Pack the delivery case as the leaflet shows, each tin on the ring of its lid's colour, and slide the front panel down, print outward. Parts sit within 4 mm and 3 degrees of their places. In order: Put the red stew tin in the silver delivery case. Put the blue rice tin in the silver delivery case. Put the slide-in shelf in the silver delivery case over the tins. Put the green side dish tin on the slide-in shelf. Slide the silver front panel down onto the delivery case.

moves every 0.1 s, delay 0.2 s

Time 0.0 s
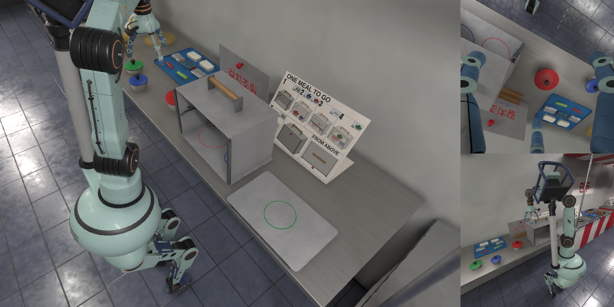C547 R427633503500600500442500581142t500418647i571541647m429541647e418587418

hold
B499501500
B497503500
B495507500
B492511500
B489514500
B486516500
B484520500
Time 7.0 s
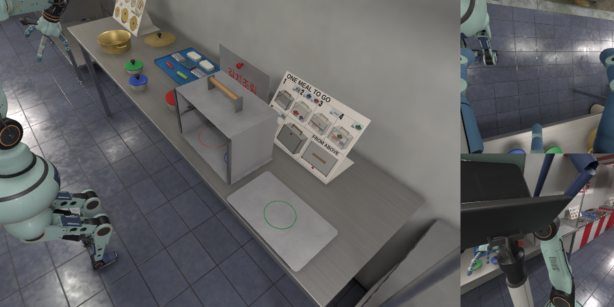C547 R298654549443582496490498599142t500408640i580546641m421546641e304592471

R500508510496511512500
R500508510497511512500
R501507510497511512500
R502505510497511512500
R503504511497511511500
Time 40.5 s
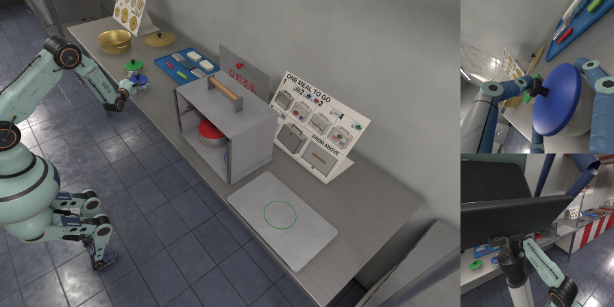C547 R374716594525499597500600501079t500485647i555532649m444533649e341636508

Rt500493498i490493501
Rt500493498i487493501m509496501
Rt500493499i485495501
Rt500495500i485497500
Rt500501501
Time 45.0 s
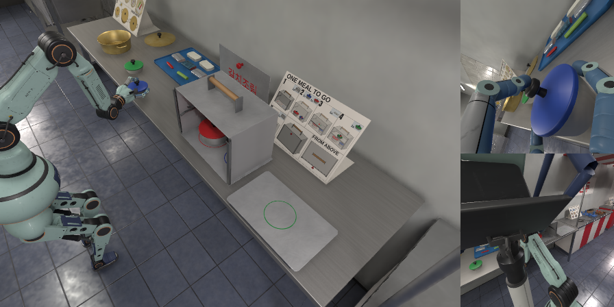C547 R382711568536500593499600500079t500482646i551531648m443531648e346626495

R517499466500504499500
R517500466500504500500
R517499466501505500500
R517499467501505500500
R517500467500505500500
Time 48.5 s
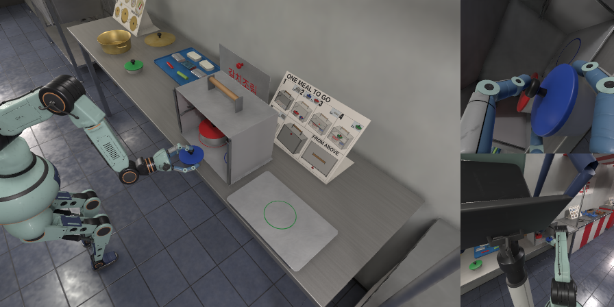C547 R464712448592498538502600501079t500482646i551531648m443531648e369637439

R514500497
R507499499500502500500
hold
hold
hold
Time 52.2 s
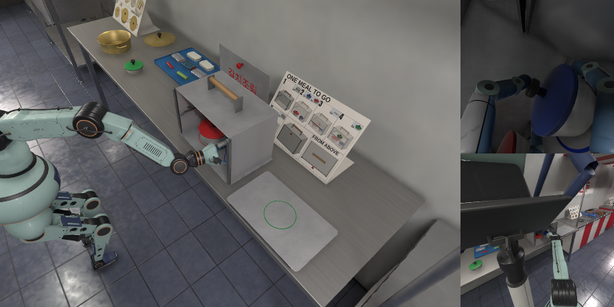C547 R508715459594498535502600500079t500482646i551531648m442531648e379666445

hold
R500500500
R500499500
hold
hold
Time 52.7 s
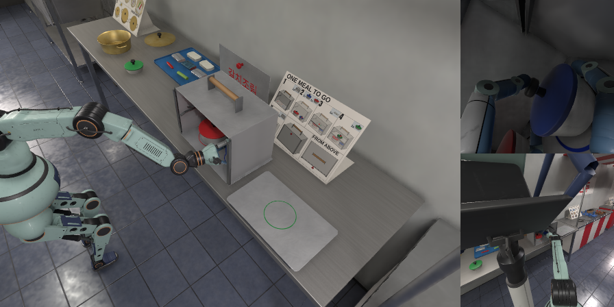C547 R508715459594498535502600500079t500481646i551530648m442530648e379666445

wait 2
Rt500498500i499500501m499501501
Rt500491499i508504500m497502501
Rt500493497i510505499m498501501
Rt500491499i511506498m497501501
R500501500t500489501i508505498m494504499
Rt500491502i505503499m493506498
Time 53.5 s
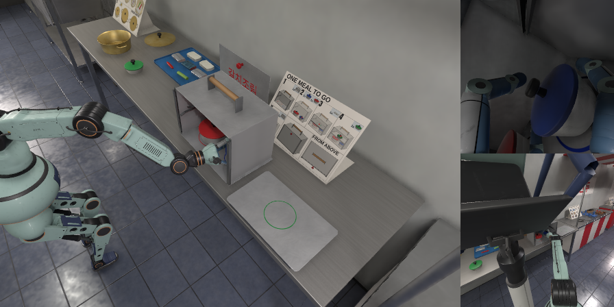C547 R508715459594498535502600500094t500473644i560535648m439532649e379666445

Rm495506498
Rt500499501i501500500m497504498
hold
hold
hold
hold
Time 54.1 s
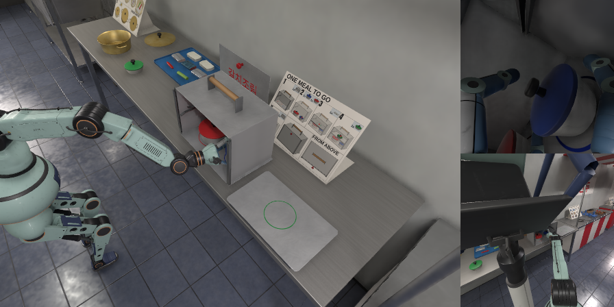C547 R508715459594498535502600500110t500465647i565538647m432539647e379666445

R495500499
R490500497
R485500494
R481500492
R475500490
R470500488
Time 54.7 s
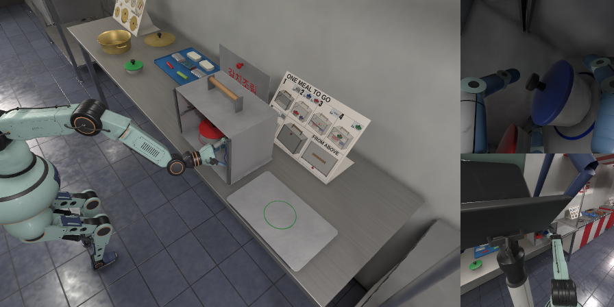C547 R503716457594498534502600500110t500465647i565538647m432539647e378660444

R468499488
R468498489
R469497488
R470497486
R470497485
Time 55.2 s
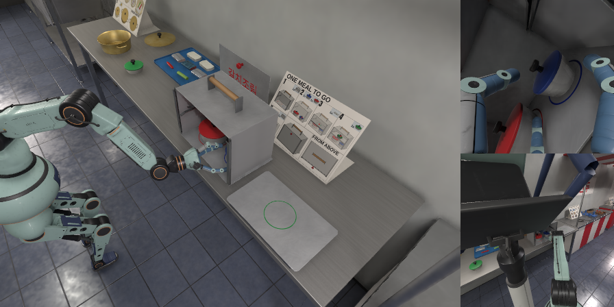C547 R486715451594498534502600500110t500465647i565538647m432539647e374647442

R471496483500499500500
R473495483
R473495483500498501500
R476494485
R481494487500498501500
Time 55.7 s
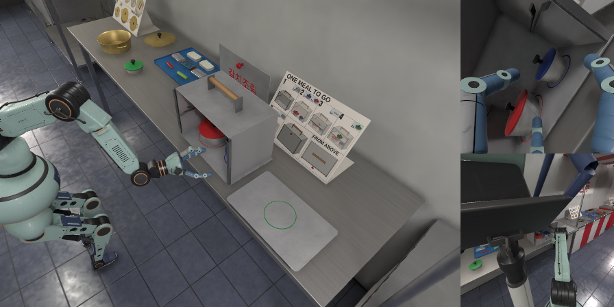C547 R471713442594499535501600500110t500465647i565538647m432539647e369638436

R485496490
R490497493
R495498496
hold
hold
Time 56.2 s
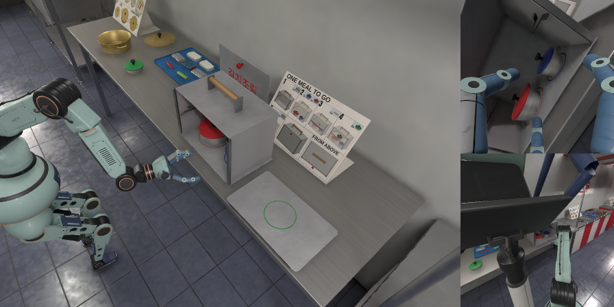C547 R462710437593500537500600500110t500465647i565538647m432539647e367634433

hold
B500499500
B500497500
B500493500
R500501500 B500490500
B500486500
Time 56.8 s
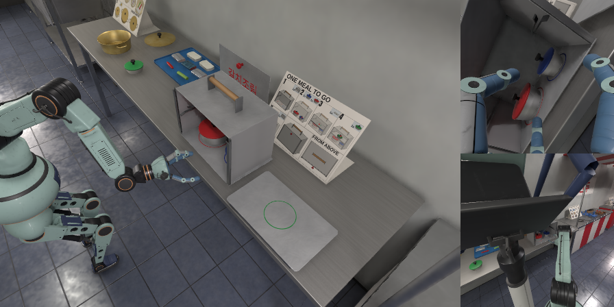C547 R462710436593500537500600500110t500465647i565538647m432539647e367634432

B500483500
B500480500
B500476500
B500473500
B500471500
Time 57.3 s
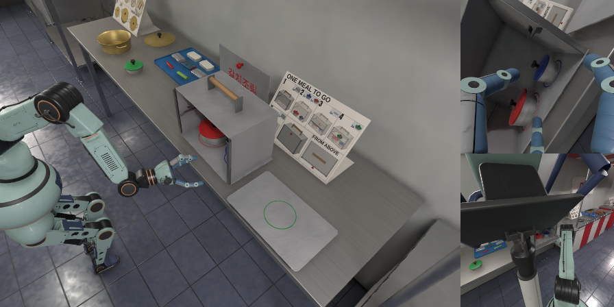C547 R467710429593500537500600500110t500465647i565538647m432539647e373634424

B500469500
B500467500
B500465501
B500464501
B500462500
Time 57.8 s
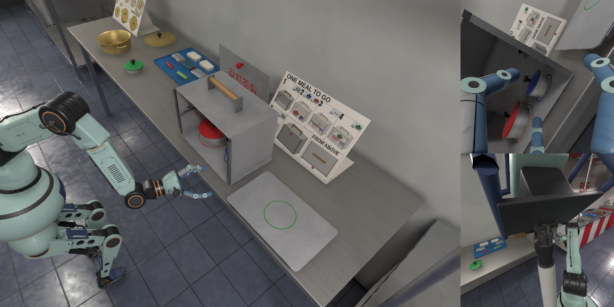C547 R477711415593500537500600500110t500465647i565538647m432539647e383634410

B500462500
B500461500
B500461500
B500461500
B500461500
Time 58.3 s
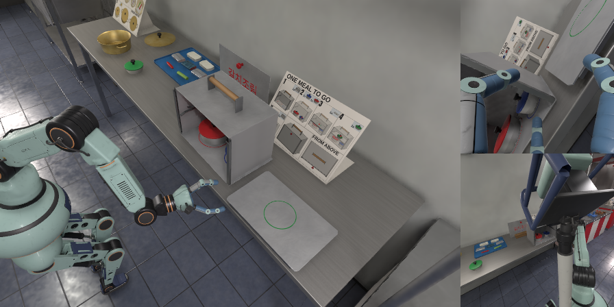C547 R489711399593500537500600500110t500465647i565538647m432539647e396634393

B500462500
B500464500
B500465501
B500466501
B500469500
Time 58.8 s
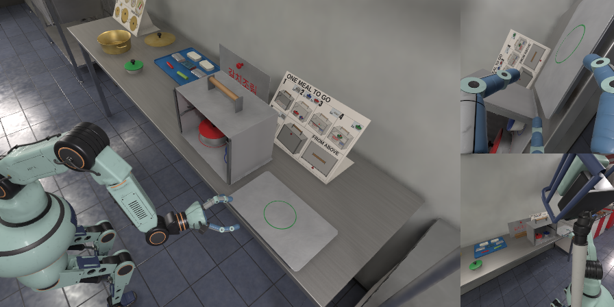C547 R501711382593500537500600500110t500465647i565538647m432539647e407634377

B500471500
B500473500
B500476500
B500479500
B500482500
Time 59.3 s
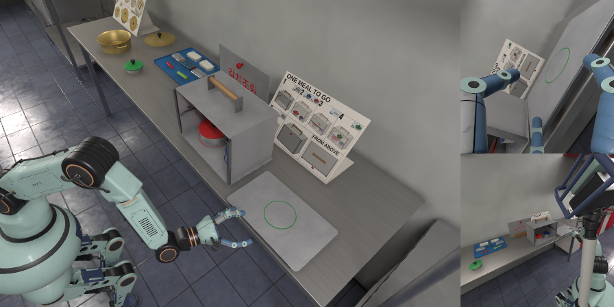C547 R511711369593500537500600500110t500465647i565538647m432539647e417634364

B500485500
B500489500
B500493500
B500496500
hold
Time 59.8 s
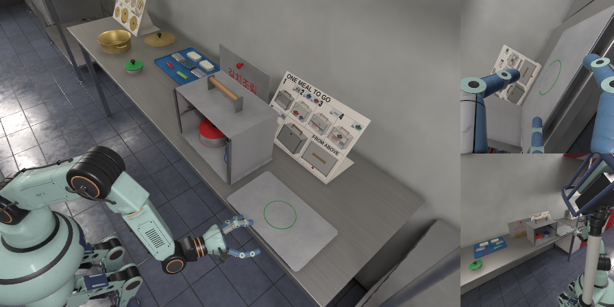C547 R516711363593500537500600500110t500465647i565538647m432539647e421634358

hold
hold
R503499502499499501500
R506499504499498502500
R510498507499496504500
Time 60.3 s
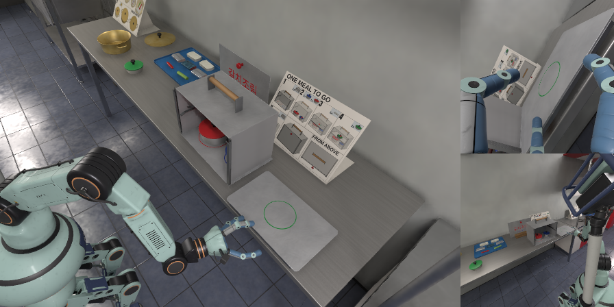C547 R516711362593500537500600500110t500465647i565538647m432539647e421634358

R513497510498495505500
R517497514497494506500
R520498517496492507500
R524498518496492508500
R525498518496493508500
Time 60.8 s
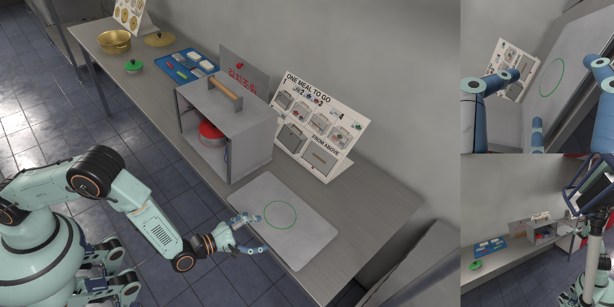C547 R523710368589510546491600496110t500465647i565538647m432539647e421633360

R527498520495493508500
R528499522495493507500
R529502523495494506500
R529506522496495506500
R525506519497496505500
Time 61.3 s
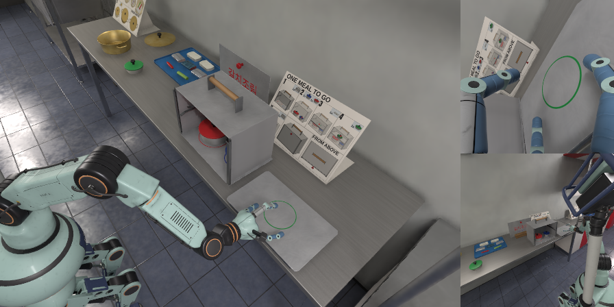C547 R538709380579525556479597485110t500465647i565538647m432539647e424639363

R520506517497497503500
R514506512498498502500
R510505509
R506503505
hold
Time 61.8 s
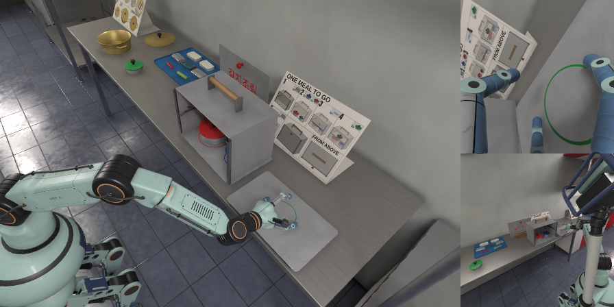C547 R549713388573534559473594479110t500465647i565538647m432539647e429650365

hold
hold
R500501499
R501503499499500501500
R501504499
R500505499
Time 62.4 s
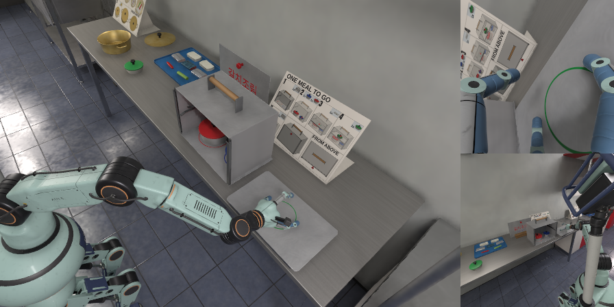C547 R550714389573534559473594479110t500465647i565538647m432539647e429651365

R500504499
R500504500
R500504500m501503500
R500504500i500501499m502506500
R501505501i499503498m502509499
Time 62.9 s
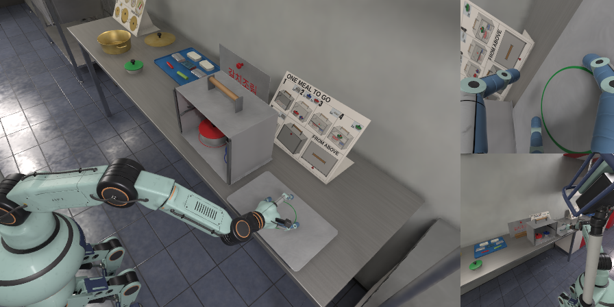C547 R550715389573535559473594478109t500465647i565536647m432536647e429652365

R501506501i499505498m502511499
Ri499506498m501512498
R501507500i500508499m499513497
R501508500
R501501500500500500500
Ri499502502m500506499
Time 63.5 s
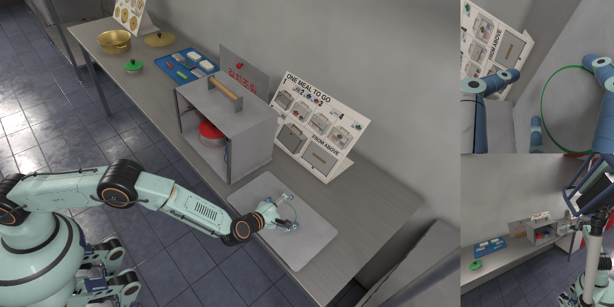C547 R550716389573534559473594479107t500465647i564536646m432536647e430652365

Ri497501503m499506499
Ri497499503m499505499
Ri499501501
Ri502503499m499507498
R501503501499500499500i504505497
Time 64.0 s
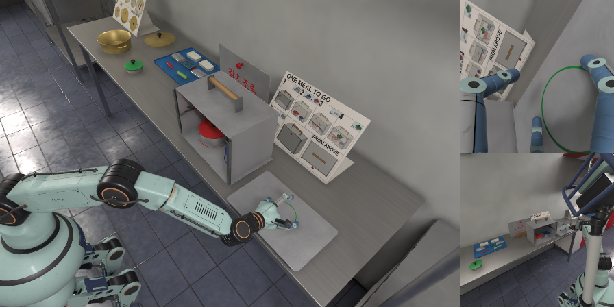C547 R550715389573534560472594480107t500465647i562535649m432538647e430652365

R501504501
hold
R501505500
R501506500
hold
Ri501502499m501503500
R500505500i502504499m501505500
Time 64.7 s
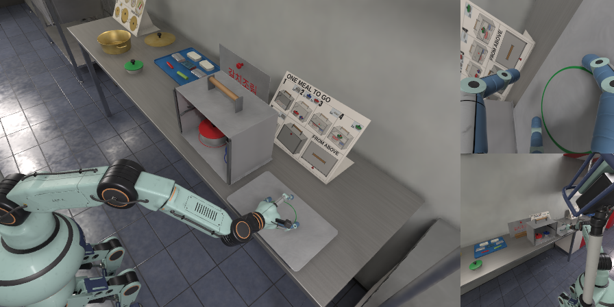C547 R550715389573534560473594479108t500465647i564536647m432537647e430652365

R499505499i503505499m502507500
R499505499i503508498m502510499
R498505498i503510498m501512498
R497505497i503512497m499513497
R496506495
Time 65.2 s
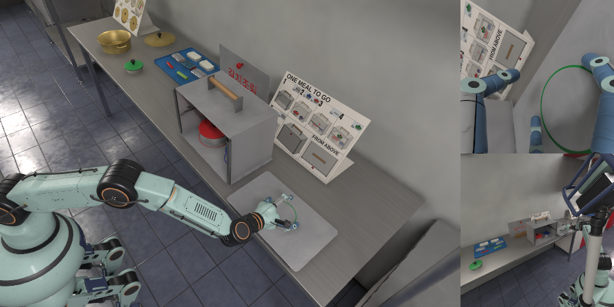C547 R549716389573534560473594479107t500465647i565535647m433536648e429652364

R495507495
R494507495
R494507495
R494506495
R494506495
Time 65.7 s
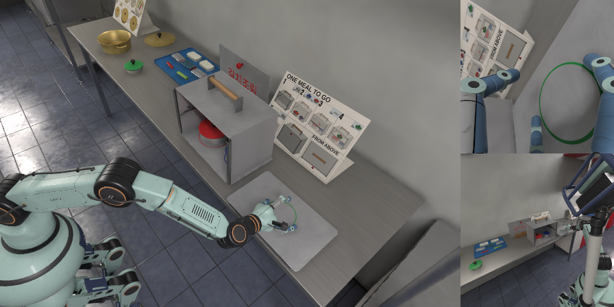C547 R547715386573533559474594479108t500465647i565537647m433537648e429649364

R494506495
R494507495
R494507495
R494506495
R494506494
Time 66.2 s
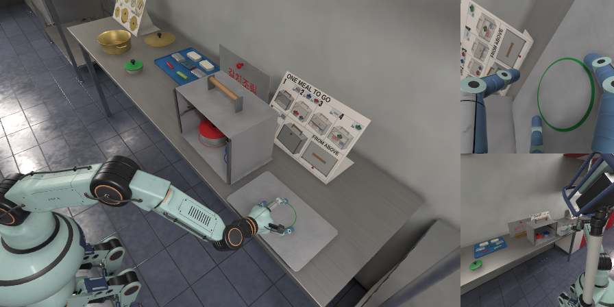C547 R544715384573533559474594479109t500465647i566537646m433537648e428647363

R495506495
R495506496
R496506496
R496506497
R497506498
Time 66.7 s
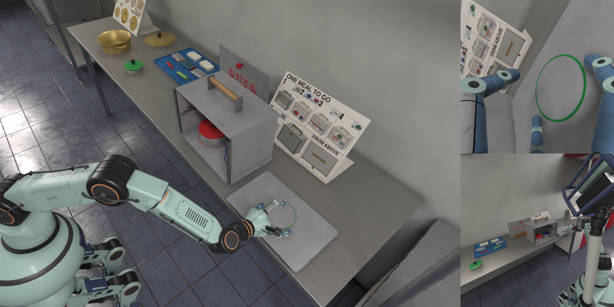C547 R541715382573533559474594479109t500465647i566538646m433537647e427645362

R498506498499500501500
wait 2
R499507499
hold
R499506499499500501500
R500503499
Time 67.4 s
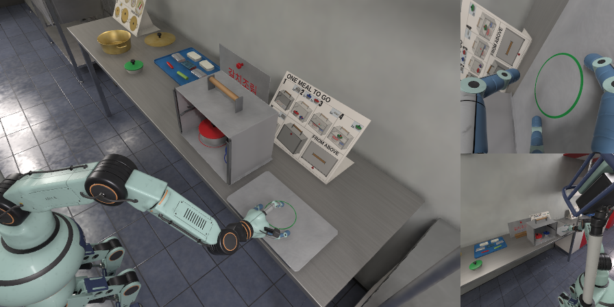C547 R541715381573533559474594479109t500465647i566538646m433537647e426644361

R500499500498500502500
R500496500497500504500
R500494500495500505500
R499496500493500507500i497490502m499493500
R497497501492500509500i496487503m500488501
